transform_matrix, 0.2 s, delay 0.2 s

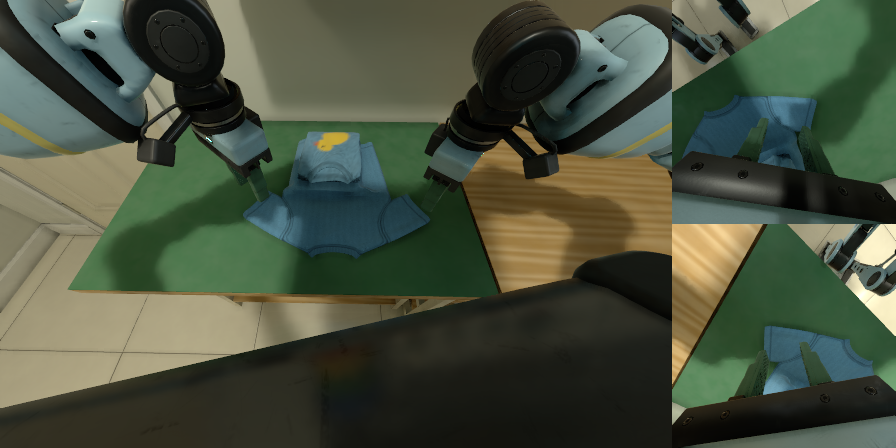R 422 -237 120, 0 0 -100, -63 78 0, 44. L 488 74 142, 0 0 -100, 80 60 0, 44. Base. Camera 212 -14 430, 51 -11 -85, -20 -98 0
right matrix: -0.778 -0.628 0.002 0.422 -0.628 0.778 0.002 -0.237 -0.002 0.000 -1.000 0.120; gripper: 0.044
left matrix: -0.600 0.800 -0.002 0.488 0.800 0.600 0.003 0.074 0.003 0.000 -1.000 0.142; gripper: 0.044
base: 0.000 0.000 0.000

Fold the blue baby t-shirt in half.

right matrix: -0.638 -0.770 0.002 0.424 -0.770 0.638 0.001 -0.219 -0.002 -0.001 -1.000 0.101
left matrix: -0.362 0.932 -0.001 0.486 0.932 0.362 0.004 0.068 0.004 0.000 -1.000 0.115
